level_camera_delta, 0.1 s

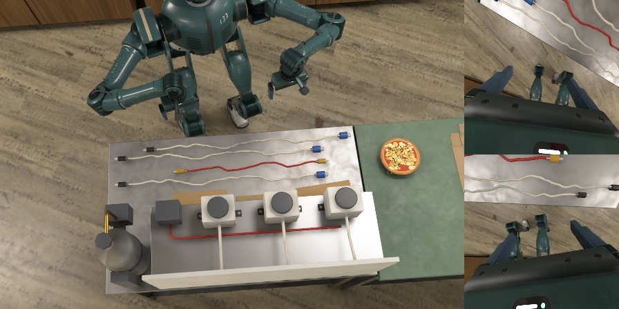R -224 1583 754, 0 100 0, -94 0 -33, 110. L 159 1536 809, 0 100 0, -94 0 -33, 110. Base. Camera 1804, -2 94 35, 100 2 0

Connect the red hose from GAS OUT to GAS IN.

R500500500 L500500500 B549531464
